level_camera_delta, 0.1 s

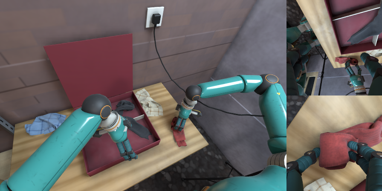R 257 682 399, -4 99 -10, -31 -11 -94, 54, tips 0 -36 146, 12 35 147, -12 35 147. L -6 515 220, 37 93 5, -14 0 99, 110, tips 0 64 146, 12 -63 147, -12 -63 147. Base. Camera 1447, 6 75 65, 100 -8 0

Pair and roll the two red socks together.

R498497497510498497491t500506500i500495500m500495500 L500500500t500500500i500500500m500500500
